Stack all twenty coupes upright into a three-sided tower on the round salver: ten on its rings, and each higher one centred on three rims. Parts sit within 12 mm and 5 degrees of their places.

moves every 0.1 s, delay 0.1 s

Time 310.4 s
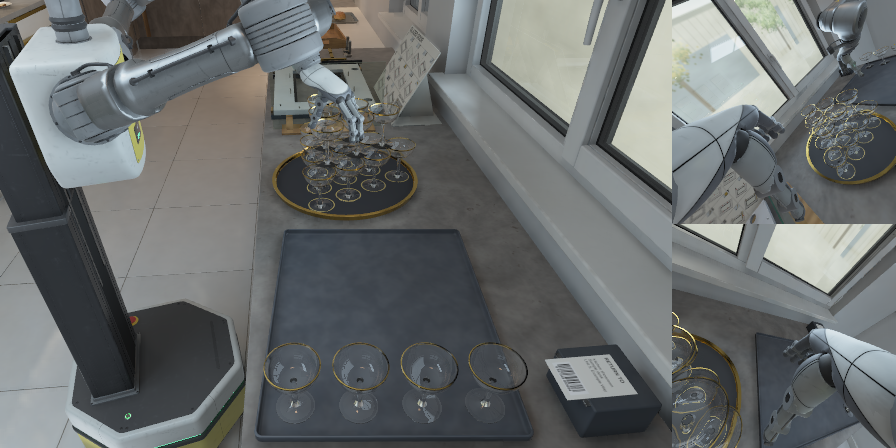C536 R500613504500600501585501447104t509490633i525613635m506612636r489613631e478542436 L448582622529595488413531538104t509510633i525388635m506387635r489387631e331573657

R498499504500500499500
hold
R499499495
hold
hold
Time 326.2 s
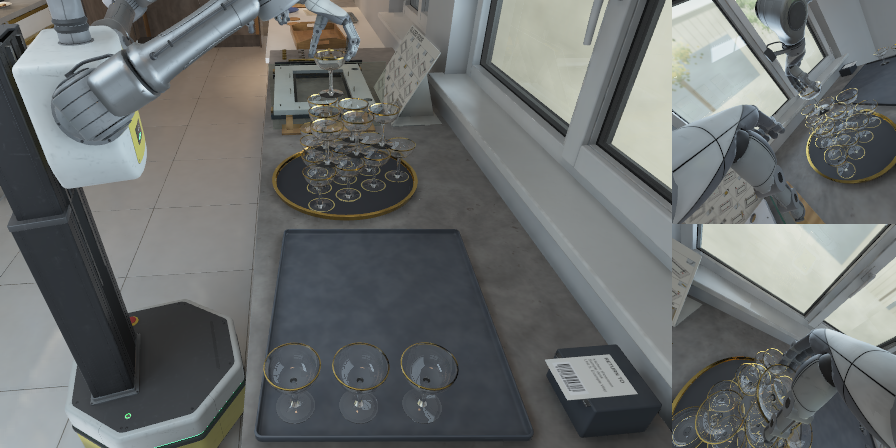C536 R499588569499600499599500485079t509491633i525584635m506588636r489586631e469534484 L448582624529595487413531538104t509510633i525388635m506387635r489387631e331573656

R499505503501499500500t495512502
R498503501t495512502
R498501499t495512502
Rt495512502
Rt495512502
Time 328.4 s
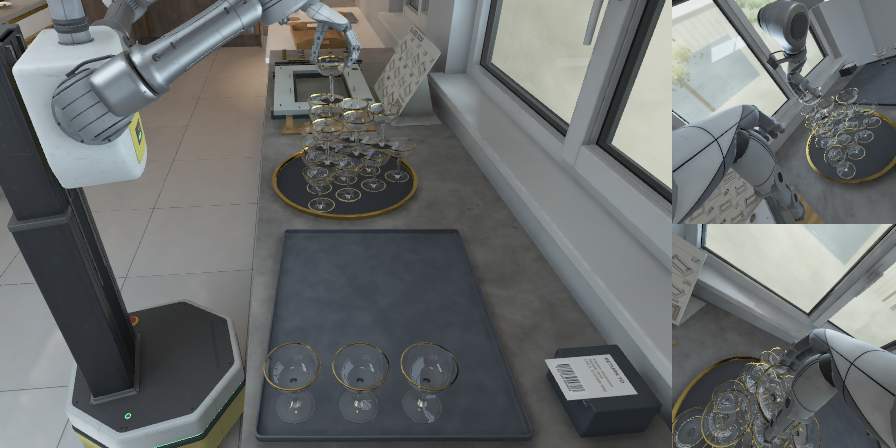C536 R500593570499600500599501486079t509491633i525584635m506588636r489586631e470537486 L448582624529595487413531538104t509510633i525388635m506387635r489387631e331573656

R501504498t496512502
R500503498t496512502
R500502498t496512502
R499501499t496512502m501496499
R499500499t496512502
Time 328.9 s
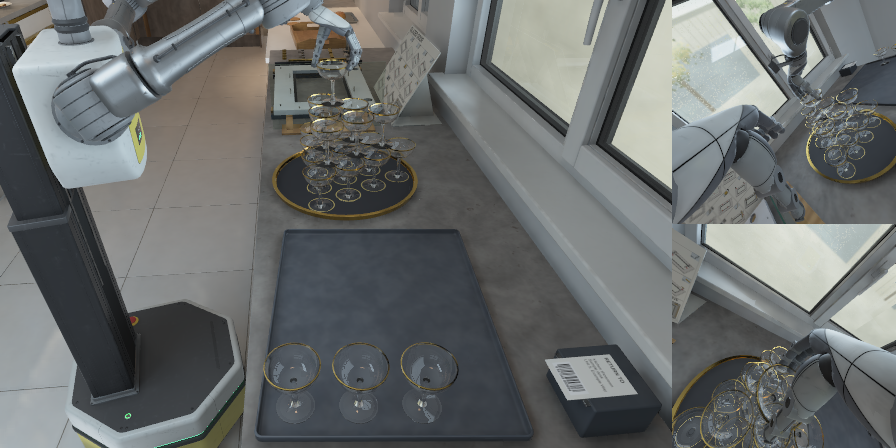C536 R501595570499600500599501486079t509491633i525584636m506588636r489586631e471538486 L448582623529595487413531538104t509510633i525388635m506387635r489387631e331573656

R499500498t496512502
R500500497t496512502m500496499
R500500498t496512502
R499501498t496512502
R499501499t496512502
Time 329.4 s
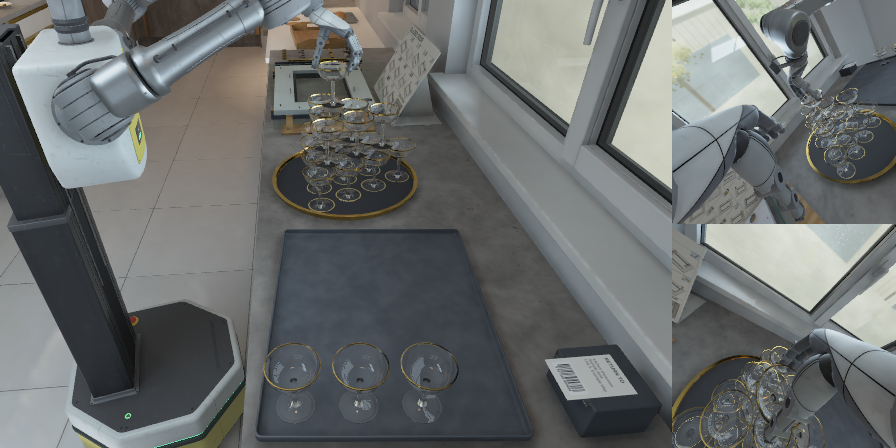C536 R501596570499600500599501486078t509491633i525584636m507588635r489586631e471539486 L448582623529595487413531538104t509510633i525388635m506387635r489387631e331573656

R499498499t496512502
Rt496512502
Rt496512502
R499499498t496512502
Rt496512502
Rt496512502
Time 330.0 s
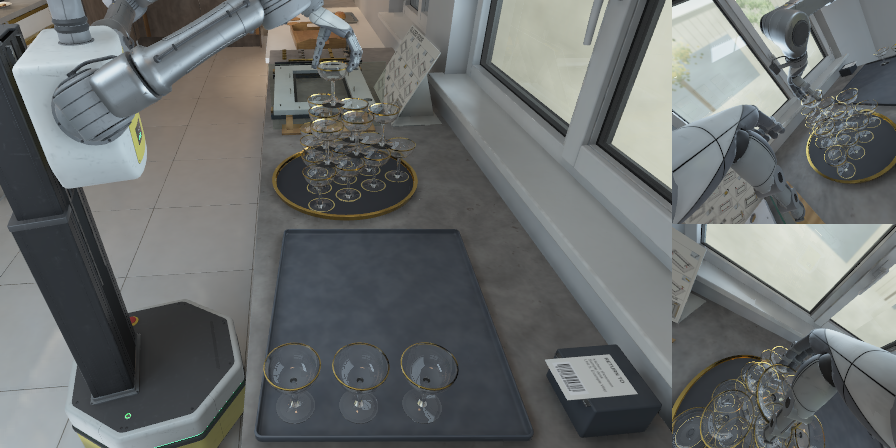C536 R501596570499600500599501486078t509491633i525584636m507588635r489586631e471539486 L448582624529595487413531538104t509510633i525388635m506387635r489387631e331573656

Rt499495498i500506500m500505500r500506500
Rt499491497i499506500m500506501
Ri498506500r500506500
Rt500496499i499506500m500506501r500506500
Rt500498499i500506500m499506500r500506500
Ri501506500r500506500
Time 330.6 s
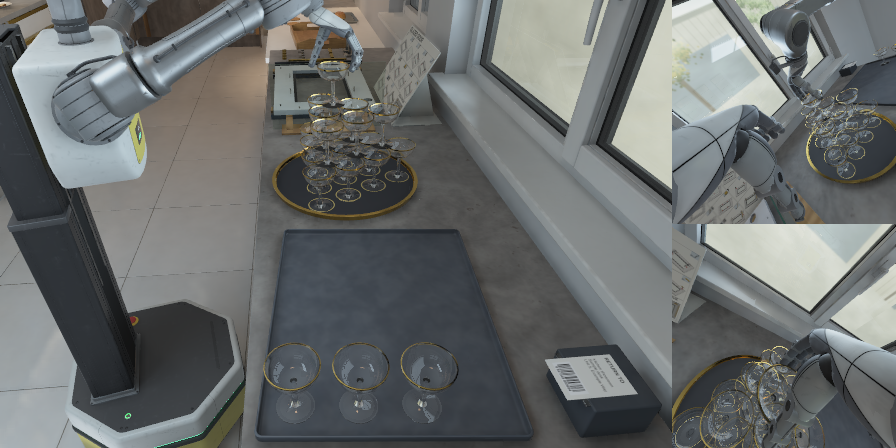C536 R501596570499600500599501486094t508483630i524591636m507595636r489594631e471539486 L448582623529595487413531538104t509510633i525388635m506387635r489387631e331573656

Ri501506500m500504500r500505500
Rt500501500i501505499m500504499r500504500
Ri500504500m500504500
Rt500502501m500503499
Rt500502501i500501500
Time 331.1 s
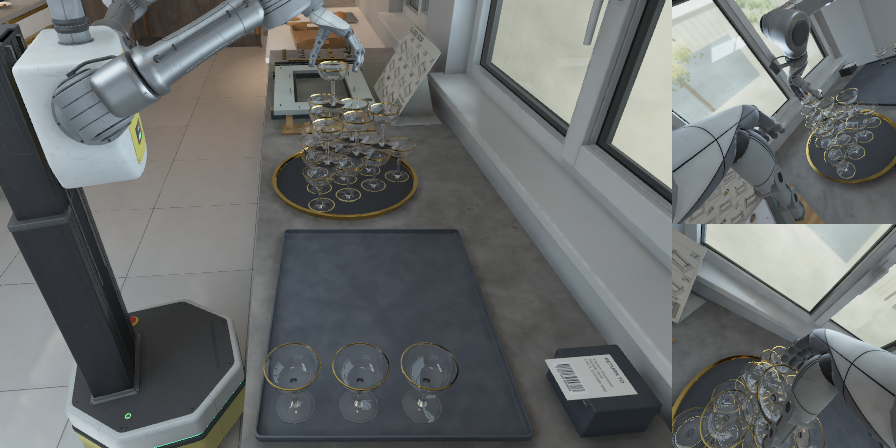C536 R501596570499600500599501486102t508483630i525601635m506603636r488602631e471539486 L448582623529595487413531538104t509510633i525388635m506387635r489387631e331573656

Rt500501501
Rt500499500m500501500
Rt500498499
Rt500498499
R499497498
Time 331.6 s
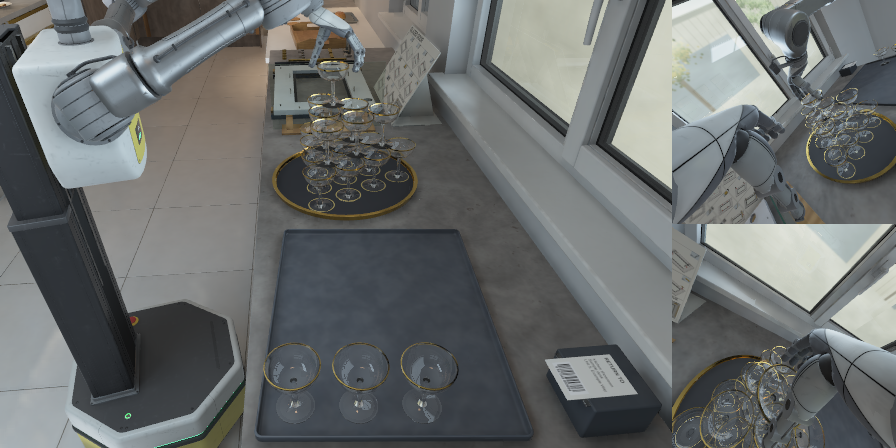C536 R501596570499600500599501486103t508483631i525601635m507605635r488602631e471539486 L448582623529595487413531538104t509510633i525388635m506387635r489387631e331573656

R499494497t500501500
R499491497500500499500
R499489498t500501501
R499487498t500501501
R499484499
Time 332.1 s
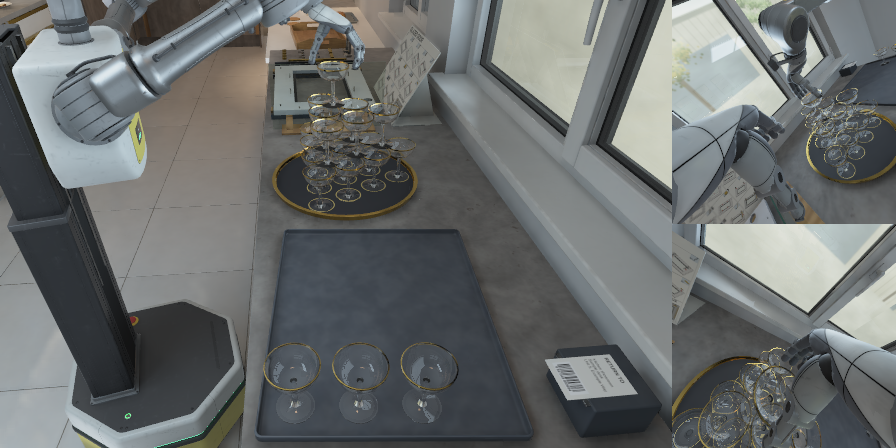C536 R501593570499600500599501486103t508483630i525601635m507605635r488602631e470537486 L448582623529595487413531538104t509510633i525388635m506387635r489387631e331573656

R500483498t500498499
R500485498500500499500
R499488498
R499491499t500501500
R499494499t500502501
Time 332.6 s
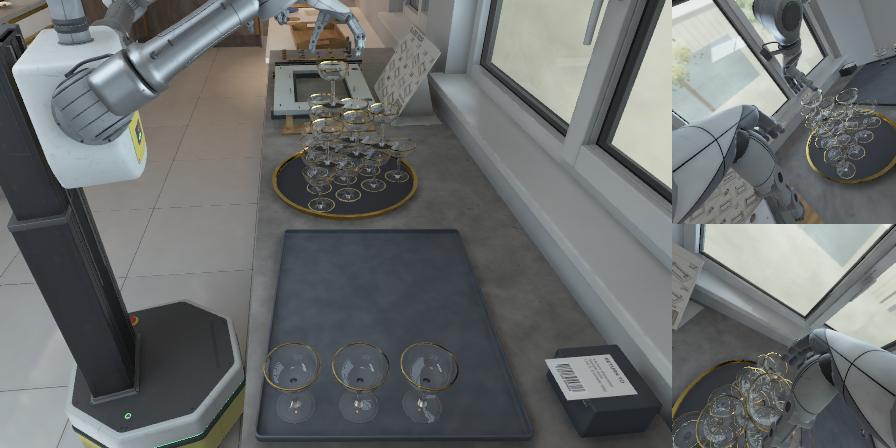C536 R501586570500600500599500486104t508482630i525601635m507605635r488602631e469534486 L448582623529595487413531538104t509510633i525388635m506387635r489387631e331573656

hold
hold
Rt500498499
hold
R499499498t501511503i500507500m500504500r500507500
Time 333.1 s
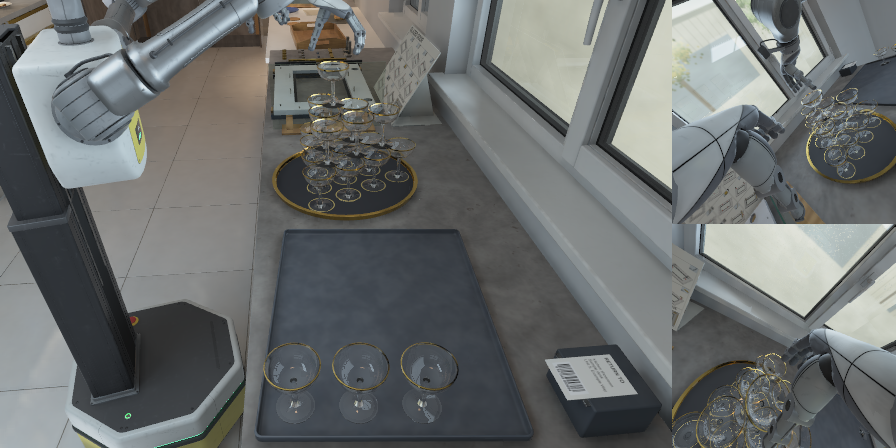C536 R501585570500600500599500486103t508483631i525601635m507605635r488602631e468533486 L448582623529595487413531538104t509510633i525388635m506387635r489387631e331573656

R499498495t501508503i500510500m500507500r500509500
R500497491500501500500i500506500m500507500r500508500
R502496484i500503499r500505500
R503496478500502500500
R505495470500503500500
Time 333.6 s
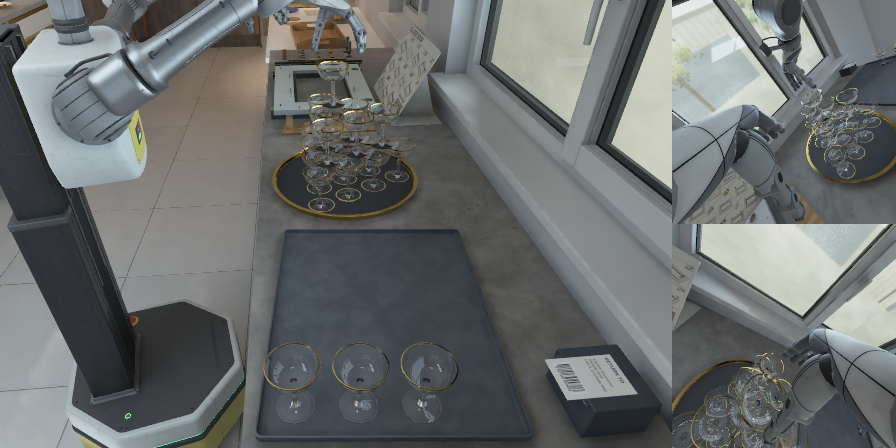C536 R501584567500600500599500485104t509490633i525610635m507612635r488612632e469533483 L448582624529595487413531538104t509510633i525388635m506387635r489387631e331573656

R506495463500504500500i500501500
R507497456500504500500
R508499452500504500500
R509501450500505501500
R509502449499505501500
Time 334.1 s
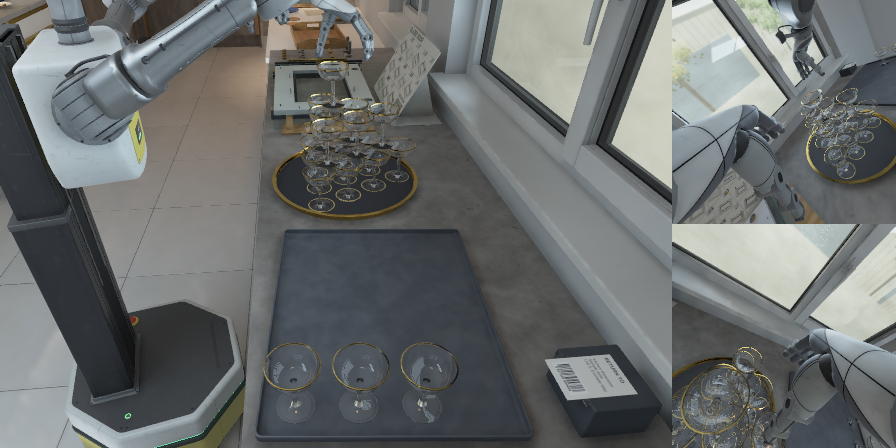C536 R505583548501600500598499479104t509490633i525613635m507613635r488613632e472530465 L448582623529595487413531538104t509510633i525388635m506387635r489387631e331573656

R509506448499505501500
R508509449500505500500
R508512448500505500500
R508514448499505501500
R509514449499505501500
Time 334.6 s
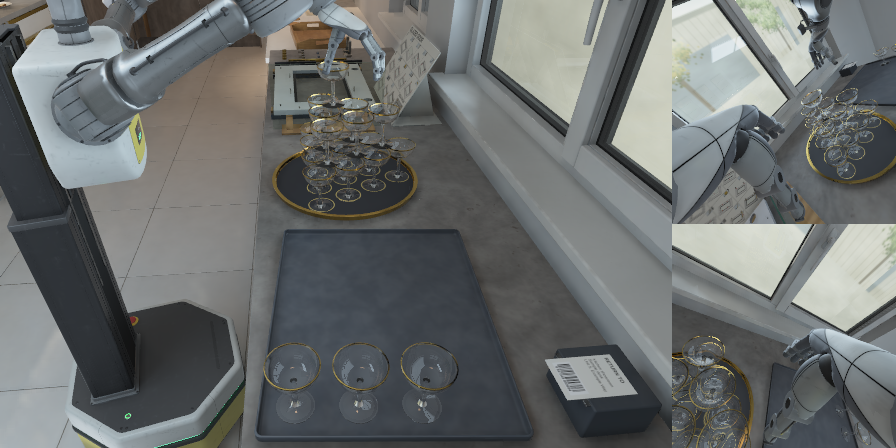C536 R510587522501600501596499471104t509490633i525612635m507613635r488613632e473532442 L448582623529595487413531538104t509510633i525388635m506387635r489387631e331573656

R509514450500505500500
R508513449500505500500
R506513448499505500500
R507511449499505500500e488507463
R507510450500504500500
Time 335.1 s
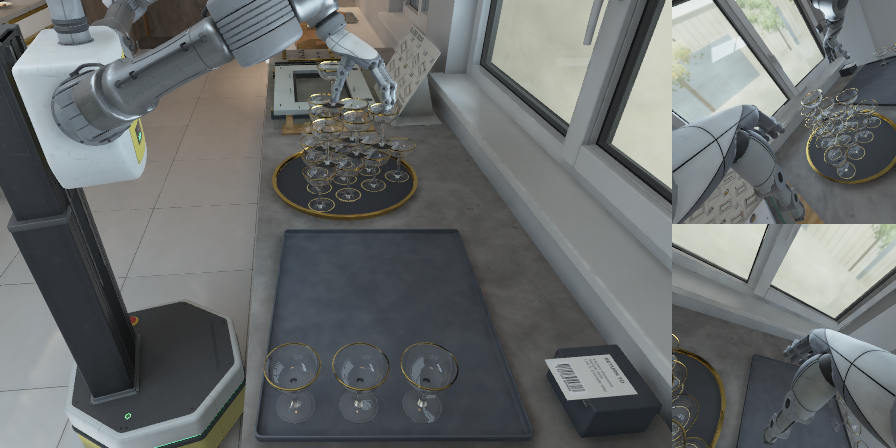C536 R514594495501600500593500462104t509490633i525612635m507613635r488613632e470537420 L448582623529595487413531538104t509510633i525388635m506387635r489387631e331574656

R507510452500505501500
R506512452500505501500
R508514452500505500500
R509515451499505500500
R509514450499505500500
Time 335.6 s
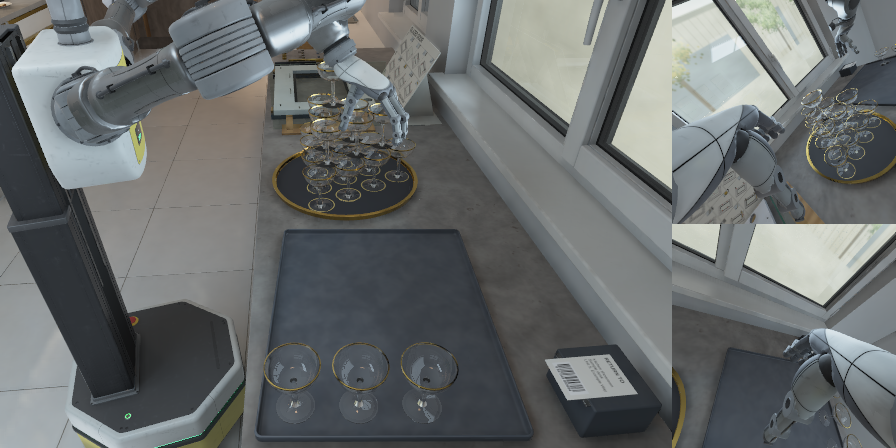C536 R518601470500600501589500455104t509490633i525612635m507613635r488613632e462542401 L448582623529595487413531538104t509510633i525388635m506387635r489387631e331574656

R509513450500505500500e480507473
R508513450500505500500
R508512450500505499500
R509512449500505499500
R509512449500504500500
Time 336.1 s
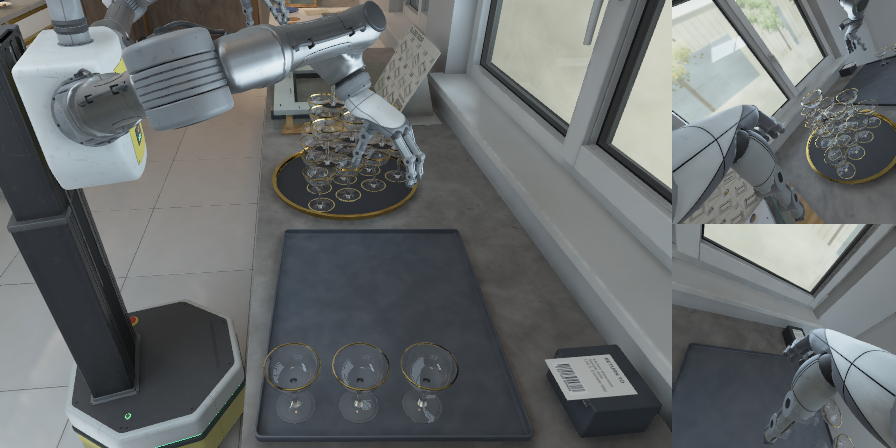C536 R523608445500600500585500447104t509490633i525612635m507613635r488613632e451547386 L448582623529595487413531538104t509510633i525388635m506387635r489387631e331574656

R507512449500505500500
R506512449500505499500
R507512450500505499500
R509513450499505500500
R509513450499505500500
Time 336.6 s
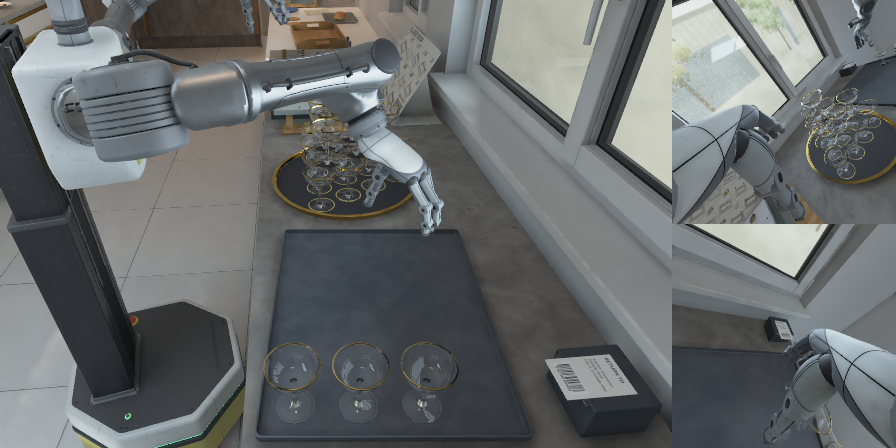C536 R528615418500600501580500440104t509490633i525612635m507613635r488613632e441552376 L448582623529595487413531538104t509510633i525388635m506387635r489387631e331574656

R508513449500505499500
R507513450500504499500e490502493
R506513452500504499500
R507513456500504499500
R508515460500504499500
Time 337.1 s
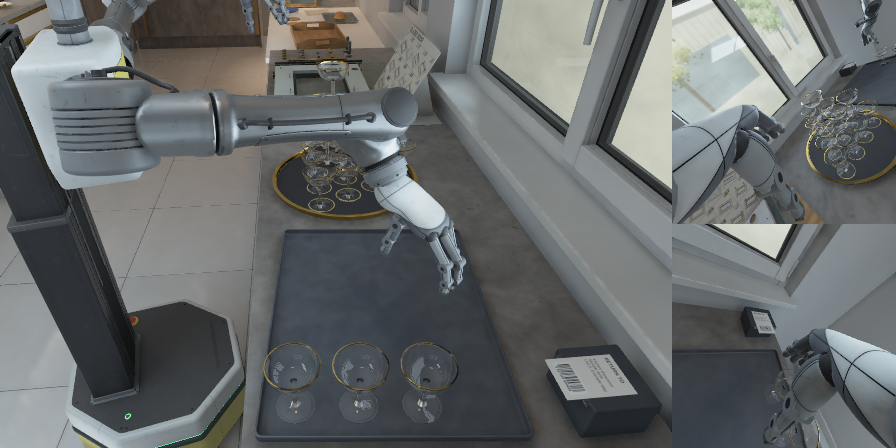C536 R532622392499600501575501434104t509490633i525612635m507613635r488613632e435554372 L448582623529595488413531538104t509510633i525388635m506387635r489387631e331573656

R508516465499504499500
R506517469499504499500
R504520474
R502523480500502500500
R500524488
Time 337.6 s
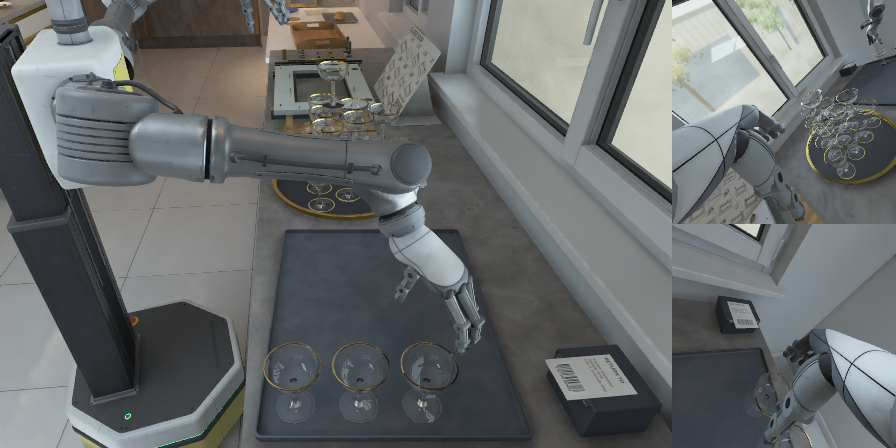C536 R536632374500600500571500429104t509490633i525612635m507613635r488613632e436557371 L448582623529595487413531538104t509510633i525388635m506387635r489387631e331573656

R500524493500501499500
R499522497
R498520499
R498517500
R498516500
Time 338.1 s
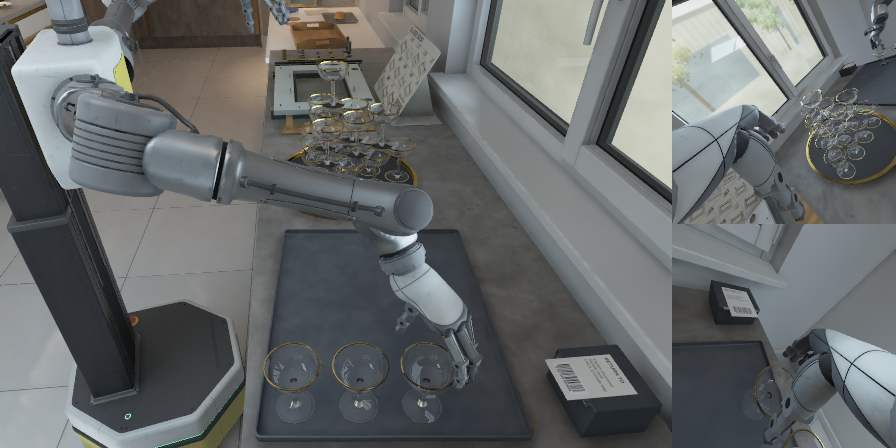C536 R537644370500600500570500428104t509490633i525612635m507613635r488613632e439560372 L448582623529595487413531538104t509510633i525388635m506387635r489387631e331573656

R498513501
R498510501
R499505501
R499503500
R499501499
